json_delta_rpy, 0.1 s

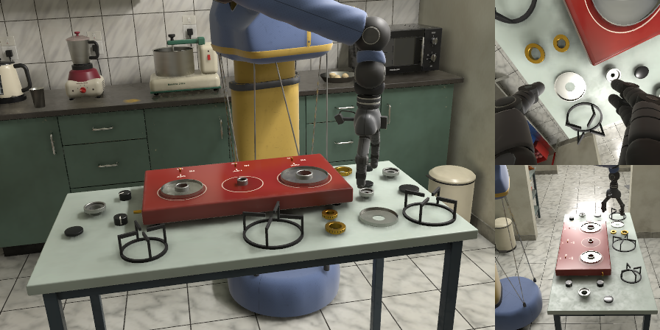R 888 -176 132, -2 0 -100, -72 69 1, 120, tips 0 -72 178, 15 70 179, -15 71 179. Base. Camera 1953 -949 632, -87 35 -34, 39 92 -5

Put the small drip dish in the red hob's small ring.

{"arm": {"position": {"x": 11.9, "y": 5.1, "z": -13.9}, "grip": 0.84}}
